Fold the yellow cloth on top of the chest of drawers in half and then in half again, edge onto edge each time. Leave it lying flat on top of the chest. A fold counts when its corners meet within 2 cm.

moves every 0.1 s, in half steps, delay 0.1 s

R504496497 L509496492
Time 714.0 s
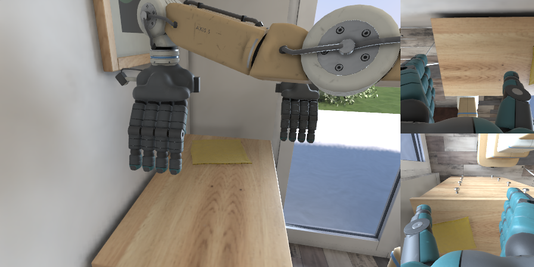C522 R586579453500600500478500402156t500404681i543593684m514593684r486593684l457593684e660533484 L482560378500600501521499598156t500597680i543407683m514407683r486407683l457407683e549509329

R498494500500502502500t500504500i500498500m500498500r500498500l500498500
R490494504501504504500t500506503i500498501m500498501r500498501l500498501 L511496492
R479492508499506504500t500502500i500498500m500498500r500498500l500498500
R465488510497508507500t500504499i500495500m500495500r500495500l500495500
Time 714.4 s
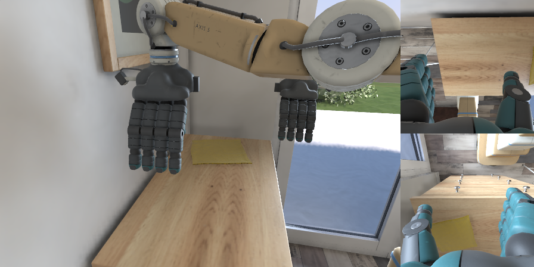C522 R584579454499600500476499403156t500407682i543591684m514591684r486591684l457591684e659533484 L482560378500600500521500598156t500597680i543407683m514407683r486407683l457407683e549507330

R455484512495510509500t500508498i500490499m500490499r500490499l500490499
R452484514495512509500t500509498i500489499m500489499r500489499l500489499
R452484514493512509500t500509499i500489500m500489500r500489500l500489500
R451484512493512509500t500503500i500499500m500499500r500499500l500499500
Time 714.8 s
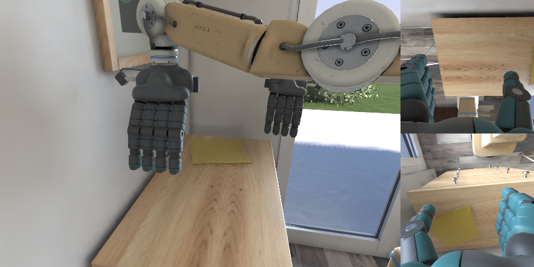C522 R573577458493600496469494405139t500415681i543580684m514580684r486580684l457580684e654536483 L481560378500600500521500598156t500597680i543407683m514407683r486407683l457407683e549507330

R451484512495512509500t500509502i500497501m500497501r500497501l500497501
R451484511493512507500t500502500i500498500m500498500r500498500l500498500
R451482511493510507500t500506500i500491500m500491500r500491500l500491500
R451482509493510507500t500509498i500490499m500490499r500490499l500490499
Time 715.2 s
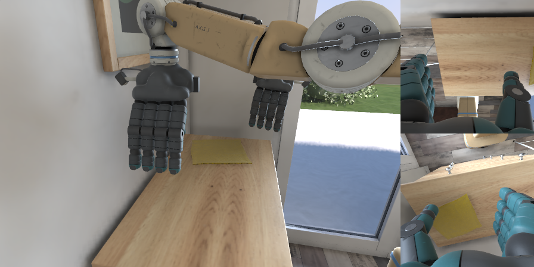C522 R562574461488599491461487409129t500421681i543576684m514576684r486576684l457576684e646539482 L481560378500600500521500598156t500597680i543407683m514407683r486407683l457407683e549507329

R450482507493512507500t500509499i500490500m500490500r500490500l500490500
R450482507493512507500t500510499i500489500m500489500r500489500l500489500
R450482505491510508500t500511500i500488500m500488500r500488500l500488500
R452484502491510508500t500512500i500490500m500490500r500490500l500490500
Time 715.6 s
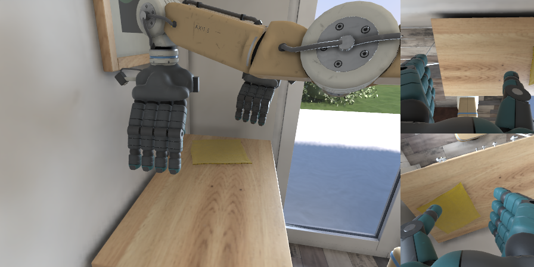C522 R552572463483598487455480413110t500430680i543565684m514565684r486565684l457565684e637542479 L481560378500600500521500598156t500597680i543407683m514407683r486407683l457407683e549508329

R464486500495508505500t500511500i500496500m500496500r500496500l500496500
R477488498496504503500t500505500i500495500m500495500r500495500l500495500
R489492498498502502500t500505500
R498494498t500505500i500498500m500498500r500498500l500498500
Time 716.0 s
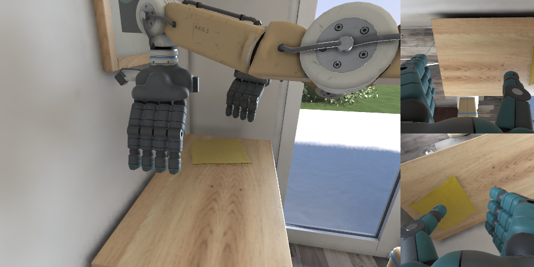C522 R543569463480596482451474417090t500440680i543556684m514556684r486556684l457556684e630543477 L481560378500600500521500598156t500597680i543407683m514407683r486407683l457407683e549508329

Rt500513500i500495500m500495500r500495500l500495500
Rt500502500i500499500m500499500r500499500l500499500
Rt500499500 L512498490
hold
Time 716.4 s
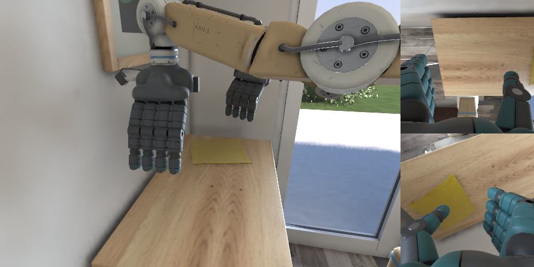C522 R542569463479596482451474417079t500447681i543552684m514552684r486552684l457552684e630543477 L481560378500600500521500598156t500597680i543407683m514407683r486407683l457407683e549508329

hold
R505494495
R507492495
hold
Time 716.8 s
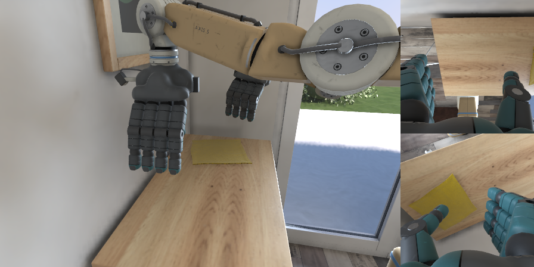C522 R542569463479596482451474417082t500444681i543553684m514553684r486553684l457553684e630543477 L481560378500600500521500598156t500597680i543407683m514407683r486407683l457407683e549508329

hold
hold
R492504503502498502500t500500499
R480514512505494503500t500505500i500498500m500498500r500498500l500498500
R465530520507486503500t500502500
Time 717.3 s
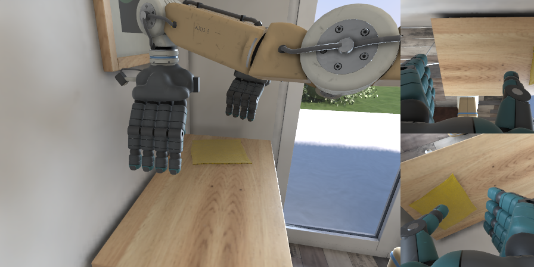C522 R542569464479596483451474417082t500444680i543553684m514553684r486553684l457553684e630543477 L482560378500600500521500598156t500597680i543407683m514407683r486407683l457407683e549508329

R452546527509480503500t500505500i500492500m500492500r500492500l500492500
R448560525510474500500t500505500i500495500m500495500r500495500l500495500
R450570519512470498500t500508500i500493500m500493500r500493500l500493500
R459576507511468494500t500510500i500495500m500495500r500495500l500495500
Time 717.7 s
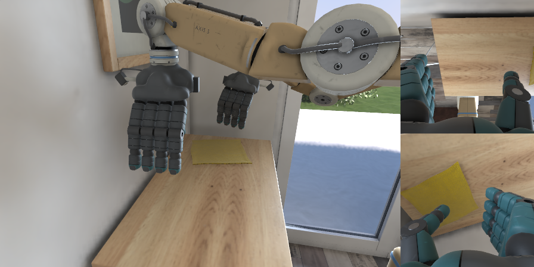C522 R532580470481597484464478409073t500448680i543547684m514547684r486547684l457547684e620549470 L481560378500600500521500598156t500597680i543407683m514407683r486407683l457407683e549508329

R467578496511466492500t500507500i500493500m500493500r500493500l500493500
R475576486510464490500t500505500
R484570478510464488500t500505500i500494500m500494500r500494500l500494500
R492550479508474490500t500505500i500494500m500494500r500494500l500494500
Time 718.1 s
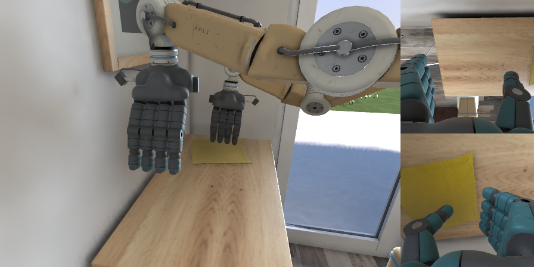C522 R525598470492599486488485402059t500456680i543541684m514541684r486541684l457541684e608554459 L481560378500600500521500598156t500597680i543407683m514407683r486407683l457407683e549509329

R497528484505484495500t500505500i500494500m500494500r500494500l500494500
R501508492t500505500
R503498495502498502500t500503499
Rt500509498i500496499m500496499r500496499l500496499
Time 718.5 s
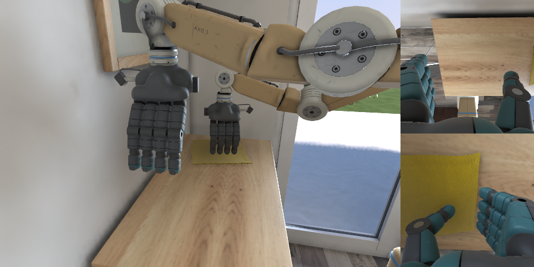C522 R523606467499599489502489401048t500460681i543534684m514534684r486534684l457534684e603556453 L481560378500600500521500598156t500597680i543407683m514407683r486407683l457407683e549509329

R502496498500500500500t500502500i500499500m500499500r500499500l500499500
hold
Rt500499501i500501500m500501500r500501500l500501500
R503498495t500502501i500497500m500497500r500497500l500497500
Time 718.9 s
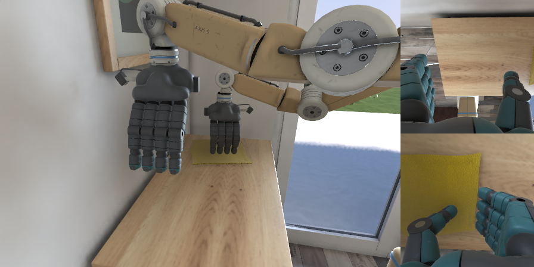C522 R523606467499599489502489401043t500464680i543532684m514532684r486532684l457532684e603556452 L481560378500600500521500598156t500597680i543407683m514407683r486407683l457407683e549508329

R505512495504500499500t500505500i500495500m500495500r500495500l500495500
R505530495508500499500i500495500m500495500r500495500l500495500
R503540493508500499500t500502500i500499500m500499500r500499500l500499500
R503540495506500501500t500509498i500497499m500497499r500497499l500497499
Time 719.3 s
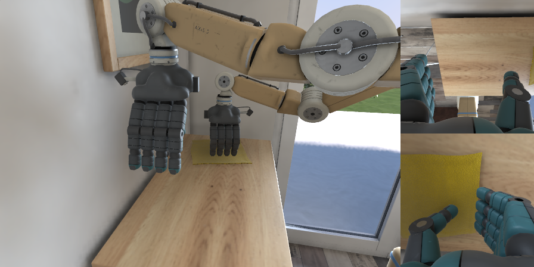C522 R523610467500600491502491400036t500466680i543529684m514529684r486529684l457529684e603558451 L481560378500600500521500598156t500597680i543407683m514407683r486407683l457407683e549508329

R501528496504500501500t500502500i500499500m500499500r500499500l500499500
R504514497t500507498i500496499m500496499r500496499l500496499
R504504497t500499500i500500501m500500501r500500501l500500501
R503504495t500499501i500501500m500501500r500501500l500501500 L513498492
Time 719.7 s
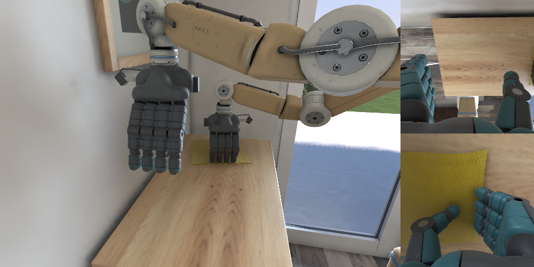C522 R523616467500600495502495400030t500471679i543527683m514527683r486527683l457527683e603561448 L481560378500600500521500598156t500597680i543407683m514407683r486407683l457407683e549508329

Rt500497501
Rt500497502
R503504493
R503504483t500497502
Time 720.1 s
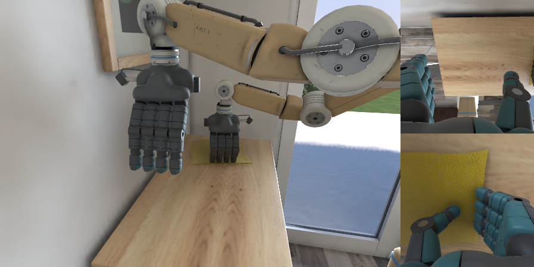C522 R523616467500600495502495400030t500471679i543527683m514527683r486527683l457527683e603561448 L482560378500600500521500598156t500597680i543407683m514407683r486407683l457407683e549509329

R505504469
R505504446
R506506430
R507506422
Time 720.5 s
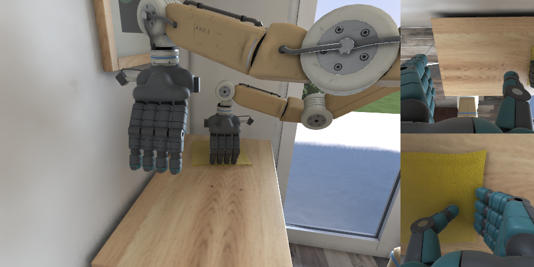C522 R523616462499600496502496400034t500468681i543527683m514527683r486527683l457527683e604563445 L482560378500600500521500598156t500597680i543407683m514407683r486407683l457407683e549508329

R507506422
R507506424t500501500
R507506426t500502500
R506506440
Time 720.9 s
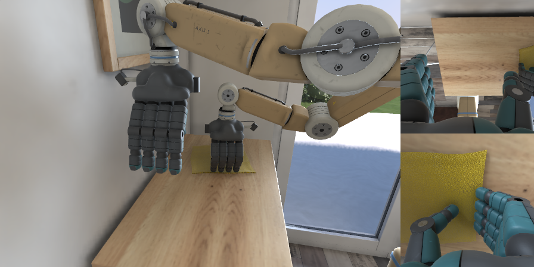C522 R523616447499600497502497400034t500467681i543527683m514527683r486527683l457527683e604569437 L482560378500600500521500598156t500597680i543407683m514407683r486407683l457407683e549508329

R505506459t500503500
R506506477
Rt500504499
hold
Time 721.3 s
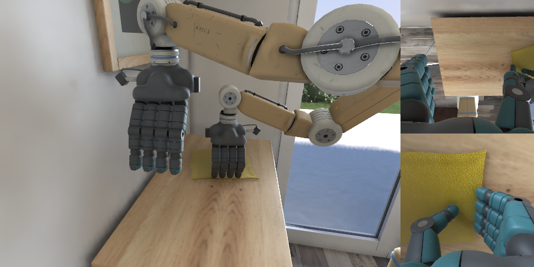C522 R524616439499600496502496400034t500468681i543527683m514527683r486527683l457527683e604572431 L482560378500600500521500598156t500597680i543407683m514407683r486407683l457407683e549508330

hold
R506506497t500501500i500497500m500497500r500497500l500497500
R504506499t500508498
R505506503t500516495i500494498m500494498r500494498l500494498
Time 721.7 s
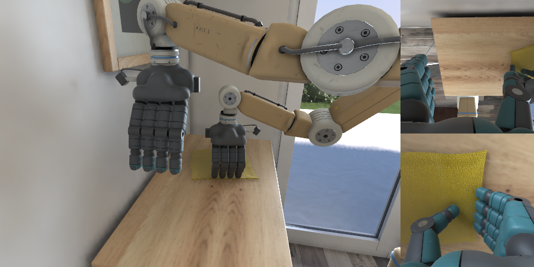C522 R524616439499600496502496400031t500470680i543527683m514527683r486527683l457527683e604572432 L482560378500600500521500598156t500597680i543407683m514407683r486407683l457407683e549508330

R505504503t500522492i500492497m500492497r500492497l500492497
R505502503t500519493i500492498m500492498r500492498l500492498
R505500503i500494499m500494499r500494499l500494499
R505498505t500508498i500495500m500495500r500495500l500495500
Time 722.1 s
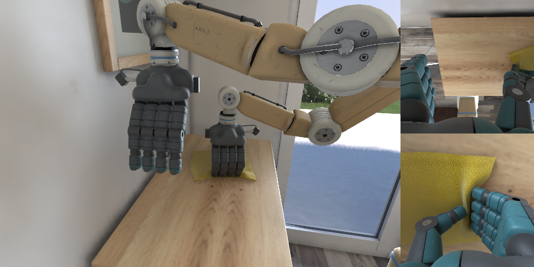C522 R524617440500600495502495400007t500486674i543519681m514519681r486519681l457519681e604571433 L482560378500600500521500598156t500597680i543407683m514407683r486407683l457407683e549508330

R503496506t500506499i500496500m500496500r500496500l500496500
R502496512i500496500m500496500r500496500l500496500
R503496516t500505499i500495499m500495499r500495499l500495499
Rt500506499i500495499m500495499r500495499l500495499
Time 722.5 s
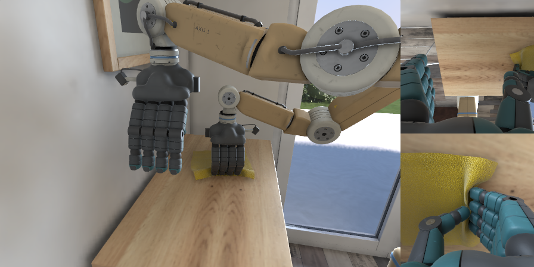C522 R524617442500600494502494400000t500492673i543515681m514515681r486515681l457515681e604570434 L482560378500600500521500598156t500597680i543407683m514407683r486407683l457407683e549508330

R502498502t500507498i500495499m500495499r500495499l500495499
Ri500495499m500495499r500495499l500495499
Rt500508497i500494498m500494498r500494498l500494498
R502498498
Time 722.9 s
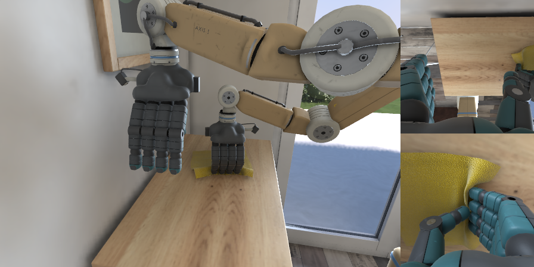C522 R524617443500600494502494400000t500492674i543515682m514515682r486515682l457515682e604570435 L482560378500600500521500598156t500597680i543407683m514407683r486407683l457407683e549508330

Ri500494498m500494498r500494498l500494498
R502496498500500500500
R502492500498500500500
R502484502494500501500
R502470512486500502500t500509497r500493498
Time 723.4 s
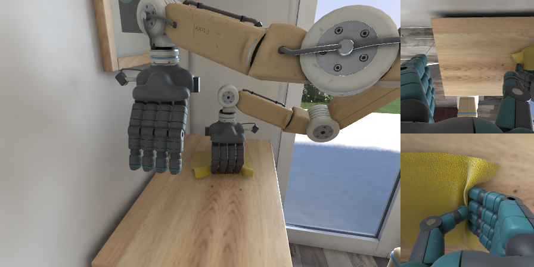C522 R524616444500600493502493400000t500492675i543514682m514514682r486514682l457514682e604570436 L482560378500600500521500598156t500597680i543407683m514407683r486407683l457407683e549508330

R502456524480500501500i500494498m500493498l500494498
R503454538478500502500i500493498l500493498
R500460549480500501500
R500472557486500498500t500509496
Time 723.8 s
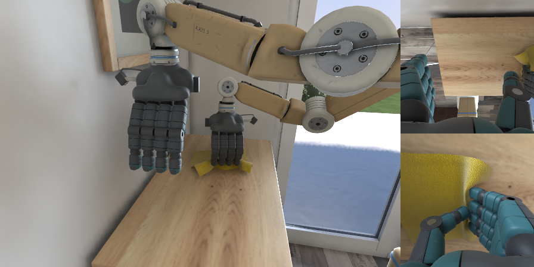C522 R524610449499598481502481402000t500492675i543514683m514514683r486514683l457514683e604564445 L482560378500600500521500598156t500597680i543407683m514407683r486407683l457407683e549509329

R498482561489500498500t500510496i500492497m500492497r500492497l500492497
R500492561490500500500
R500502561488500500500
R501516553486500500500
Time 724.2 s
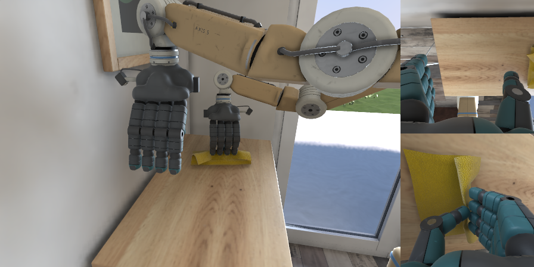C522 R523606462500596471502471404000t500492675i543514683m514514683r486514683l457514683e601553454 L481560378500600500521500598156t500597680i543407683m514407683r486407683l457407683e549509329

R503524540484500501500
R504522522490502502500
R505514505496502501500
R508506497
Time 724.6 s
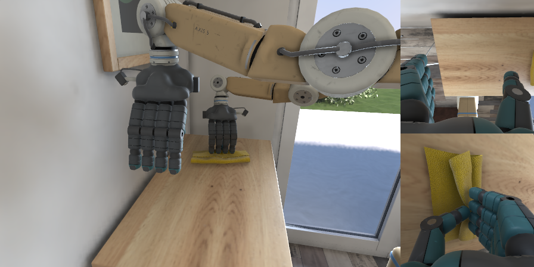C522 R523611472501591459502459409000t500492675i543514683m514514683r486514683l457514683e595543456 L481560378500600500521500598156t500597680i543407683m514407683r486407683l457407683e549509329

hold
R507494495502500502500
hold
hold
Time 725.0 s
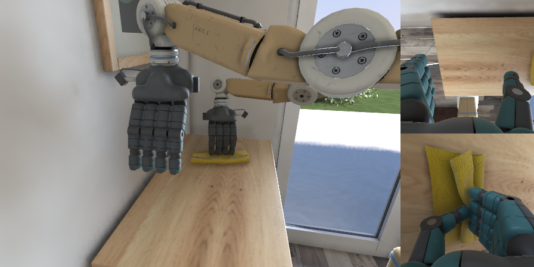C522 R523613472501591459502459409000t500492675i543514683m514514683r486514683l457514683e594543456 L481560378500600500521500598156t500597680i543407683m514407683r486407683l457407683e549509329

Rt500505498i500495498m500495498r500495498l500495498
Rt500495503i500500499m500500499r500500499l500501500
Rt500487505i500504501m500504501r500504501l500504501
R507494495t500485506i500505501m500505501r500505501l500505501
Rt500486504i500504501r500505501
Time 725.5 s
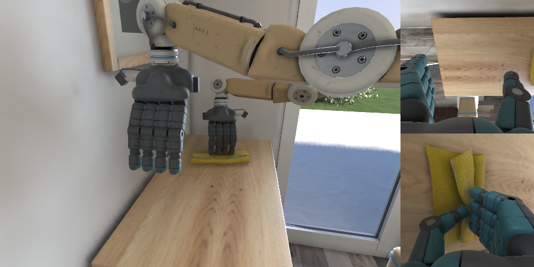C522 R523613472501591460502460409003t500487678i543516683m514516683r486516683l457516683e595543456 L481560378500600500521500598156t500597680i543407683m514407683r486407683l457407683e549509329

Rt500493502r500502500l500502500
Rm500501500
Rt500498500i500502500m500502500r500502500l500502500
R508492497t500496500i500503500m500503500r500503500l500503500
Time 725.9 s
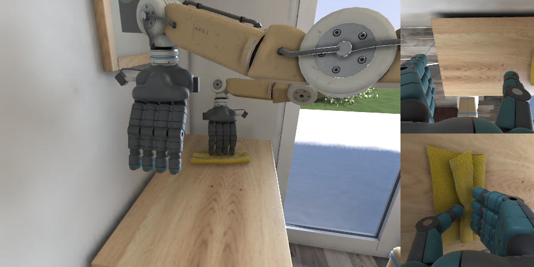C522 R523613472501591460502460409015t500478680i543519684m514519684r486519684l457519684e594543456 L481560378500600500521500598156t500597680i543407683m514407683r486407683l457407683e549509329

R508488499t500498500i500502500m500502500r500502500l500502500
R506480501t500497500i500503500m500503500r500503500l500503500 L514496489
R508472501504500499500
R508462497518498497500t500498500
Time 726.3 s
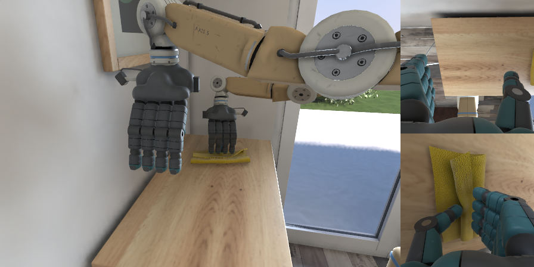C522 R523611474501592460502460408021t500475681i543522684m514522684r486522684l457522684e594542456 L482560378500600500521500598156t500597680i543407683m514407683r486407683l457407683e549510329

R505456491530498497500
R503464481540496497500
R505486469550498497500
R505506461555500501500
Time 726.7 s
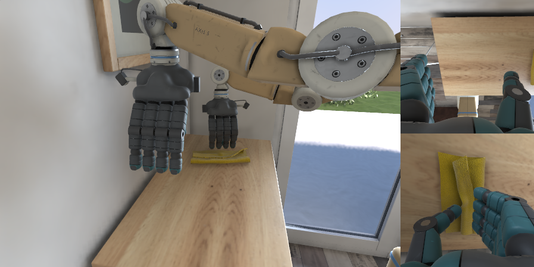C522 R523604473503598479503479402023t500474681i543523684m514523684r486523684l457523684e598548456 L482560378500600500521500598156t500597680i543407683m514407683r486407683l457407683e549510329

R504506463545502504500
R503500471530502507500
R503496483515502504500
hold
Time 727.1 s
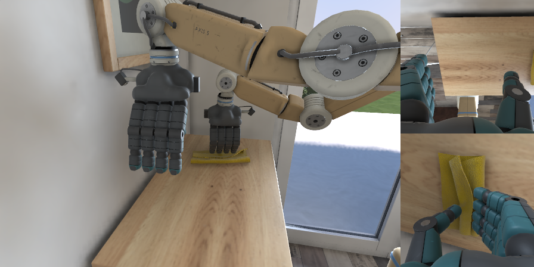C522 R523605466499599513502513401024t500474681i543523684m514523684r486523684l457523684e602562445 L482560378500600500521500598156t500597680i543407683m514407683r486407683l457407683e549510329

hold
hold
hold
hold
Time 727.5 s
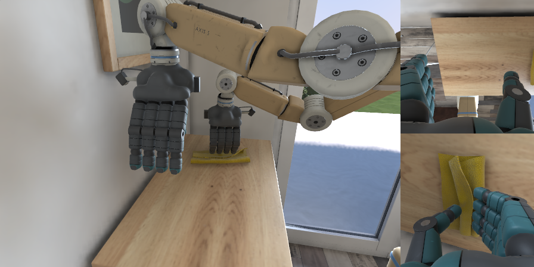C522 R523605467500599514502514401024t500474681i543523684m514523684r486523684l457523684e602563444 L482560378500600500521500598156t500597680i543407683m514407683r486407683l457407683e549510329

hold
R503496495
hold
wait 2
R495516493506500501500
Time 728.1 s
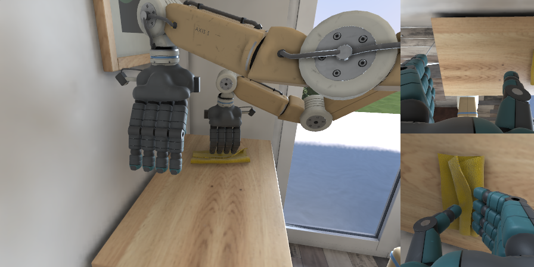C522 R523605466500599514502514401024t500474681i543523684m514523684r486523684l457523684e602563444 L482560378500600500521500598156t500597680i543407683m514407683r486407683l457407683e549510329

R489534494512500500500
R491534516
R496522545504500501500
R501510563
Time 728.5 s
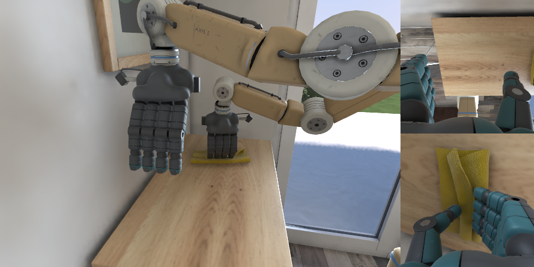C522 R521612469500598519502519402024t500474681i543523684m514523684r486523684l457523684e601564441 L482560378500600500521500598156t500597680i543407683m514407683r486407683l457407683e549510329

R504500568
R502494569
R503490564
R504470556
